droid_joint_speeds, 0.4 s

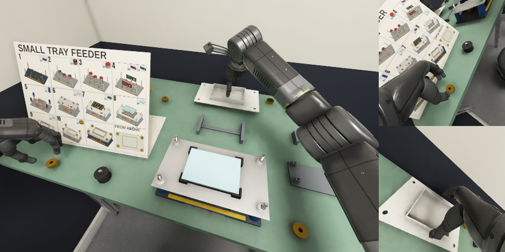R joints 93 14 -58 54 38 -84 45, 743 -154 73, 0 0 -100, 97 -26 0, 96, tips 15 -12 122, 21 107 123, 4 110 123, -12 112 119, -28 109 99. L joints 85 94 -66 108 116 -66 -39, 417 407 59, 0 0 -100, -65 76 0, 40, tips 15 -19 124, 24 -74 126, 7 -74 126, -10 -40 66, -21 -39 60. Torso joints 163. Base. Head 1 35. Camera 179 3 422, 69 1 -72, 1 -100 0

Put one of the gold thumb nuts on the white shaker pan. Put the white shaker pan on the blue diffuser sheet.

[0.00, 0.00, 0.00, 0.00, 0.00, 0.00, 0.00, 0.00, 0.000, -0.028, -0.008, 0.001, 0.018, -0.006, 0.000, 0.009, -0.003, 0.000, 0.000, 0.000, 0.000, 0.000, 0.000, -0.05, -0.08, -0.04, -0.17, 0.15, -0.12, -0.45, 0.59, 0.000, 0.000, 0.000, 0.000, 0.000, 0.000, 0.000, 0.000, 0.000, 0.000, 0.000, 0.000, 0.000, 0.000, 0.000, 0.000, 0.000, 0.000, 0.000, 0.00, 0.00]
